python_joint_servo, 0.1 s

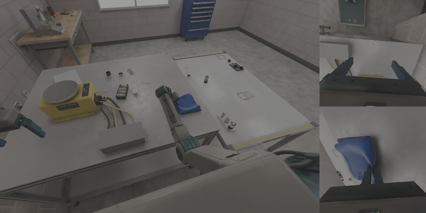R joints 30 -5 67 -40 -91 2, 680 -311 931, 11 -58 -81, 8 82 -57, 8. L joints -26 143 124 123 -40 31, 451 379 1220, 0 0 -100, 0 100 0, 110. Torso joints 914. Camera 129 -20 1621, 62 -18 -76, -28 -96 0
right.servo_j([0.532, -0.085, 1.177, -0.691, -1.589, 0.030])
right.gripper.move(0.008)
left.servo_j([-0.455, 2.490, 2.158, 2.142, -0.705, 0.546])
left.gripper.move(0.110)
torso.move(0.914)

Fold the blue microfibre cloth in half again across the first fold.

right.servo_j([0.536, -0.133, 1.155, -0.734, -1.587, 0.057])
right.gripper.move(0.004)
left.servo_j([-0.455, 2.491, 2.158, 2.143, -0.704, 0.546])
